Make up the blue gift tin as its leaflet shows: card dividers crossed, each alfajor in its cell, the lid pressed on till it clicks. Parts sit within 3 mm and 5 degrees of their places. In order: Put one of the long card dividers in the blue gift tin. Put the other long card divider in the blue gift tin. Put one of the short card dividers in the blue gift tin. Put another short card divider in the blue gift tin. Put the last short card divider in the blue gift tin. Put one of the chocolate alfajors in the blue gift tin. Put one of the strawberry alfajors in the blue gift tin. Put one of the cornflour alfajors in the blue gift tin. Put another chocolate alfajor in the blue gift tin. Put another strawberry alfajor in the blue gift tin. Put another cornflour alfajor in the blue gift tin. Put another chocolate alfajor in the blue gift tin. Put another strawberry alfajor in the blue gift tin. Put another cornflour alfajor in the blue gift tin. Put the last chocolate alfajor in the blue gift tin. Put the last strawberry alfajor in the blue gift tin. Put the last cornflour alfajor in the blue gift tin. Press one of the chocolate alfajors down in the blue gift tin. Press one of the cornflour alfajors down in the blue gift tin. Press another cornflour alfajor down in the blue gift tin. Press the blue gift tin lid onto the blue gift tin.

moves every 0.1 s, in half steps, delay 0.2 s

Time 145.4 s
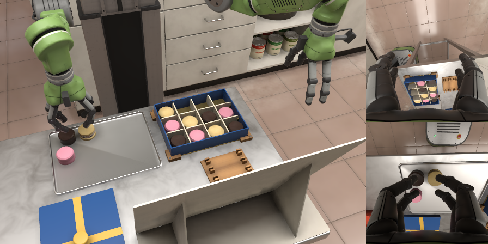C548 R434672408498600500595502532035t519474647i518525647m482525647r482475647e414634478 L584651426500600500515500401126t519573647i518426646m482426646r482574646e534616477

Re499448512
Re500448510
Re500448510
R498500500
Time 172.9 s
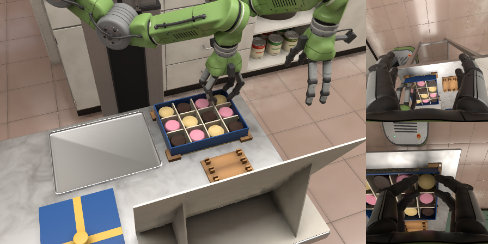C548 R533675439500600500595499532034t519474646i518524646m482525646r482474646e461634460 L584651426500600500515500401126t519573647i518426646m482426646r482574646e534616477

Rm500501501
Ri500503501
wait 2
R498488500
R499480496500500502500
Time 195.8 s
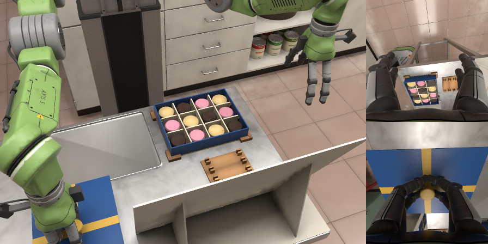C548 R447669331500600499470500595000t519497646i518507646m482517645r482484645e430607407 L584651426500600500515500401126t519573647i518426646m482426646r482574646e533616477

hold
R497498514500504500500
R498496528500508500500
R498496547500514500500
R499494563500520500500
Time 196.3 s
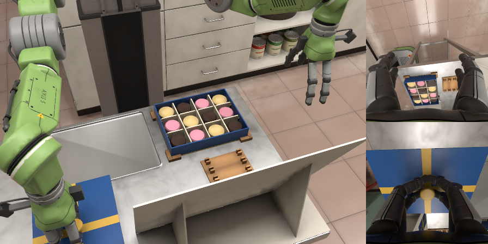C548 R447668332500600499471501596000t519497646i518507646m482517645r482484645e430608408 L584651426500600500515500401126t519573647i518426646m482426646r482574646e533616477

R499496580502526500500
R501496590502530498500
R506496599502534498500
R513496603502536500500
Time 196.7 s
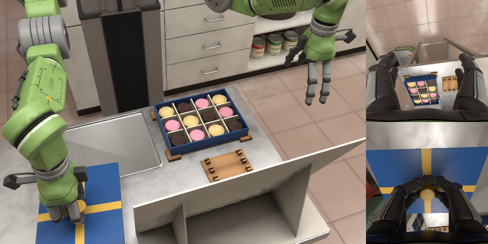C548 R447668345500600499485501599000t519497646i518507646m482517645r482484645e429616420 L584651426500600500515500401126t519573647i518426646m482426646r482574646e533616477

R526498600502538500500
R537498594502538500500
R551498586502538500500
R563500581502540500500
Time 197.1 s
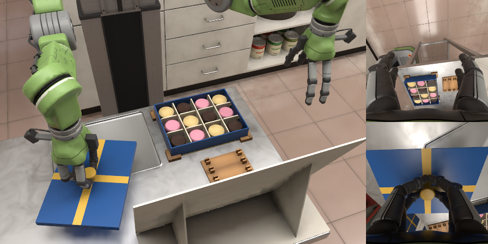C548 R450667366500600498511502599000t519497646i518507646m482517645r482484645e427624438 L584651426500600500515500401126t519573647i518426646m482426646r482574646e534616477

R572500575502540498500
R577500571500538498500
R580498566500538500500
R584500565500538500500
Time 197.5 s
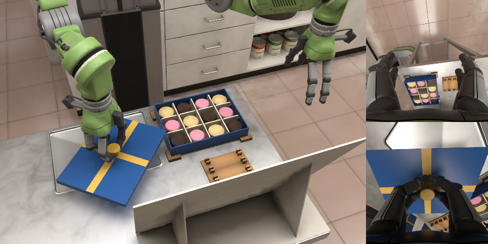C548 R463667383500600498539502592000t519497646i518507646m482517645r482484645e428628449 L584651426500600500515500401126t519573647i518426646m482426646r482574646e534616477

R584498565500538498500
R582498564500538498500
R583498563498538498500
R583498563498538498500
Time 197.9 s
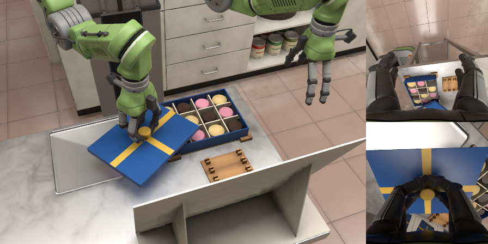C548 R481667397499600497564503577000t519497646i518507646m482517645r482484645e433631453 L584651426500600500515500401126t519573647i518426646m482426646r482574646e534616477

R582498564500538498500
R580498564500536498500
R572500556498532498500
R563502550498528498500
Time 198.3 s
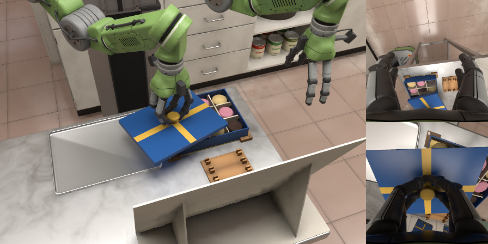C548 R499667411498600496583504556000t519497646i518507646m482517645r482484645e442632455 L584651426500600500515500401126t519573647i518426646m482426646r482574646e534616477

R547502539498522498500
R533502527500516498500
R519504516500510498500
R508504510500506498500
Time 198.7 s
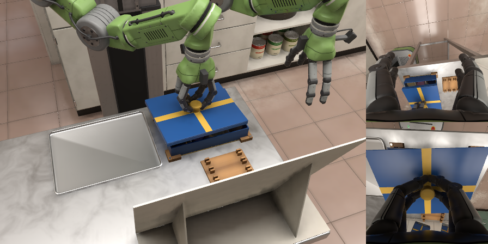C548 R513668422497600495593504537000t519497646i518507646m482517645r482484645e450633456 L585651426500600500515500401126t519573647i518426646m482426646r482574646e534616477

hold
hold
R498498502
hold
